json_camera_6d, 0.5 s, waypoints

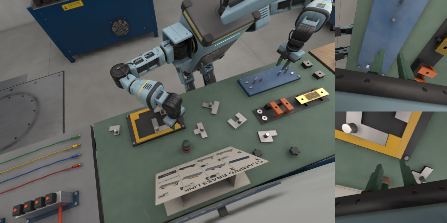R 44 71 893, 12 51 85, 63 -71 33, 37. L 648 -262 949, 10 50 86, 50 72 -48, 28. Base. Camera 1754, -10 -50 -86
{"right": {"position": [0.044, 0.071, 0.893], "rotation": [-0.772, -0.496, 0.398, 0.625, -0.706, 0.333], "gripper": 0.037}, "left": {"position": [0.648, -0.262, 0.949], "rotation": [0.858, -0.482, 0.178, 0.503, 0.719, -0.480], "gripper": 0.028}, "base": [0.000, 0.000, 0.000]}

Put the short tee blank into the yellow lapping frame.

{"right": {"position": [0.181, 0.075, 0.894], "rotation": [-0.276, -0.812, 0.514, 0.955, -0.294, 0.049], "gripper": 0.046}, "left": {"position": [0.648, -0.262, 0.949], "rotation": [0.858, -0.481, 0.178, 0.503, 0.718, -0.481], "gripper": 0.028}, "base": [0.000, 0.000, 0.000]}
